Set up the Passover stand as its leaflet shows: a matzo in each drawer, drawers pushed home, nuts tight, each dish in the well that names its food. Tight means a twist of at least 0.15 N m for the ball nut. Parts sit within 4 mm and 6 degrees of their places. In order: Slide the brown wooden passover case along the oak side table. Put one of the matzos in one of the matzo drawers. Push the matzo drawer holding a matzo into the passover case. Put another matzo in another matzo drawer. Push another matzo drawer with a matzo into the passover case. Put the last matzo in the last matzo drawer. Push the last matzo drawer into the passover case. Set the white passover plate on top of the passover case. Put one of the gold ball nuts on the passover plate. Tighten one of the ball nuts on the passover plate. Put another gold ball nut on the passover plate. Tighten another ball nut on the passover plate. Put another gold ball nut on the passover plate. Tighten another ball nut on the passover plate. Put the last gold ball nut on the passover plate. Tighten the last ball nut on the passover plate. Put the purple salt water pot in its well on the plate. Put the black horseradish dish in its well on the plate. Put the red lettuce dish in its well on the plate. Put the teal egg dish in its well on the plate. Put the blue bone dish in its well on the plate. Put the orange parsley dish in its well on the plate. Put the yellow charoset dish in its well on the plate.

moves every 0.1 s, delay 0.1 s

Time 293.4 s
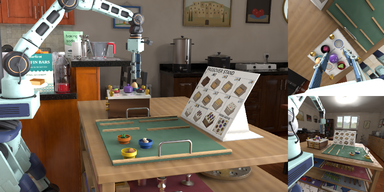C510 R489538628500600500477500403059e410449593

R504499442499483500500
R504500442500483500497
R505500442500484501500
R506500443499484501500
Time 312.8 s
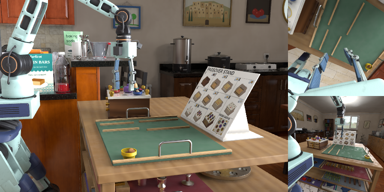C510 R479542552500600500584500445064e398439563

R507507444
R506512443499499500503
R505516444
R505519446499500500495
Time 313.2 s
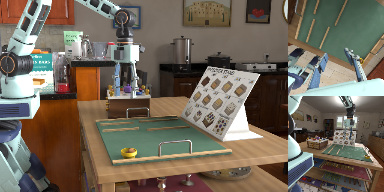C510 R482547527500600500584500446067e405444554

R506523448499500499500
R506526448
R506528447
R506528448
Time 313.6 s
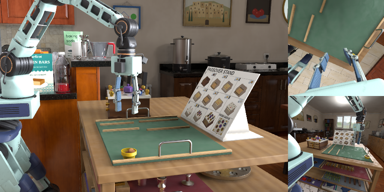C510 R484558504500600500584500446061e414453542

R504528450
R503527451499499500500
R503523457
R503518468
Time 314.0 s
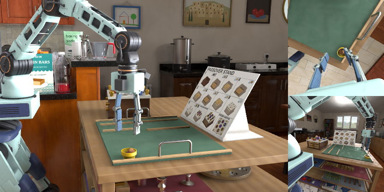C510 R486568485500600500585500447061e419463532

R501510481
hold
R501500499
hold
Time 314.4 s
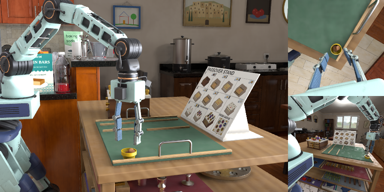C510 R486572478500600499585500447061e421470527

R500500500
R500506501
R502516501
R503523502
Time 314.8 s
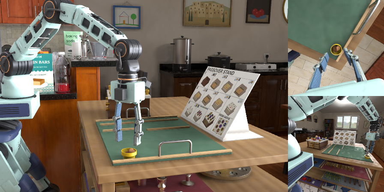C510 R486574478500600499585499447061e421470527

R502524501
R500517501
R499507500
hold
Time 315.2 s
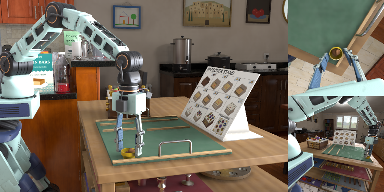C510 R487583479500600499585499447061e424474526

R500500500
R500500500500500500479
hold
hold
hold
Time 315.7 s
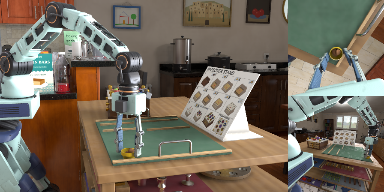C510 R487583479500600499585499447050e424474525

hold
hold
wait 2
R500489504
R500477510
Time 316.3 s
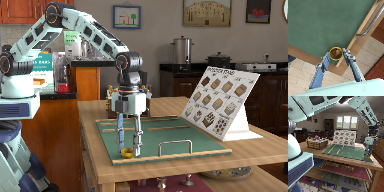C510 R487583479500600499585499447049e424474525

R499470525
R497470539500501500500
R496470548
R495470551501501500500
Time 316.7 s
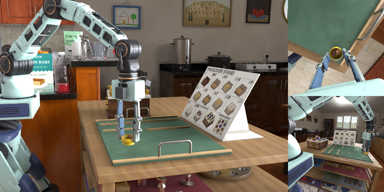C510 R486570491501600498584498446049e418460536

R495471551
R495472550501501501500
R495474549
R496477550
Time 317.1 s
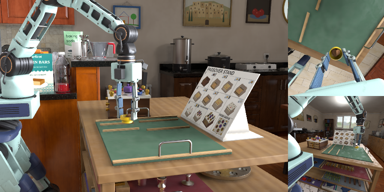C510 R484559510502600499584498445049e412451545

R497481552501501501500
R498484553
R497488554501501500500
R496492556500501500500
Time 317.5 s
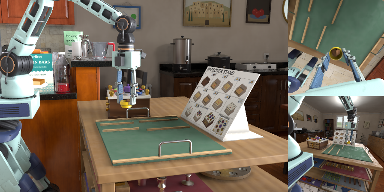C510 R482550536501600499583499444049e404442558

R496497557500501500500
R496500557501501501500
R496501556501501501500
R495500556501501500500
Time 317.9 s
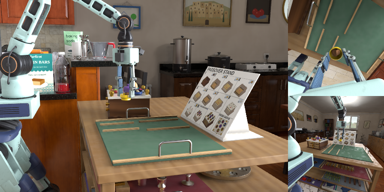C510 R480549561500600499582499443049e401440566

R495501556
R495503556500501500500
R495503555
R494503555501501500500
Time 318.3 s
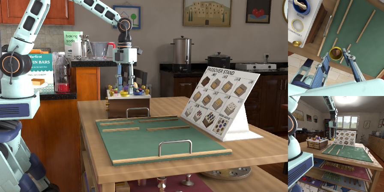C510 R478549582501600499581499442049e400440572

R494504556
R496505555
R496505554
R495504551
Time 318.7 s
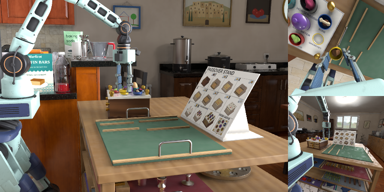C510 R475551609501600499581499441049e403442582

R496502542
R498501530
R500501515
R500501504500501500500
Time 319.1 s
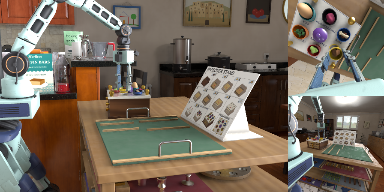C510 R473552626501600499581499441049e405444587

R500500500
hold
R500500500
R500505500
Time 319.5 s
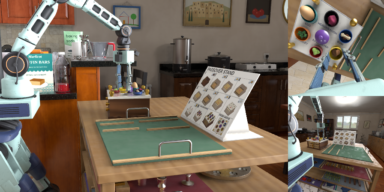C510 R473552626501600499580499440049e405444587

R500510501
R500511501
R500508500
R500505500
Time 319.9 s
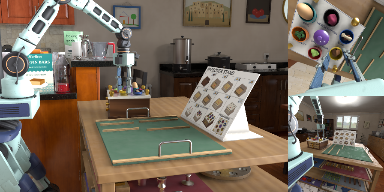C510 R473556626501600499580499440049e406445588

hold
R500500500
hold
R500499500500500500514
R500500500500500500510
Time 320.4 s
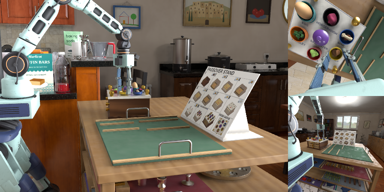C510 R473557626501600499580499440049e407445588

hold
hold
R500498500
R500491500
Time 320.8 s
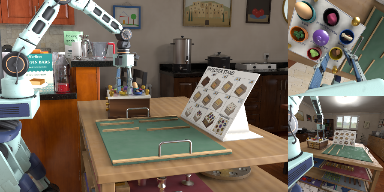C510 R473557626501600499580499440059e406445588

R500482500500500500508
R499470500
R499461500500500500517
R500457500
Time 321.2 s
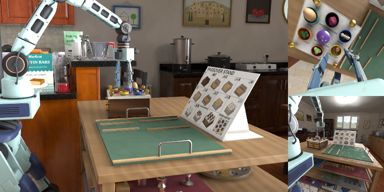C510 R473547626501600499580499440070e404443587

R500459500500500500505
R500468500
R500479500
R501490500500500501500
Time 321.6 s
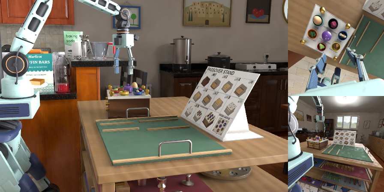C510 R473531626501600499580498440080e398440585

hold
hold
hold
hold
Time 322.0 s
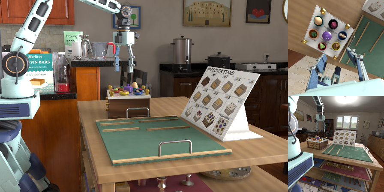C510 R473529626501600499580499440080e399440585

hold
hold
hold
hold
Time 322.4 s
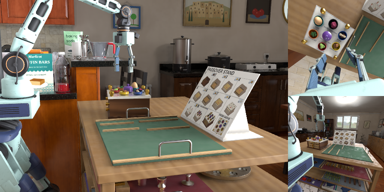C510 R473529626501600499580499440080e399440585

hold
hold
hold
hold
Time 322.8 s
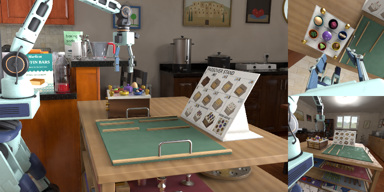C510 R473529626501600499580499440080e399440585

done
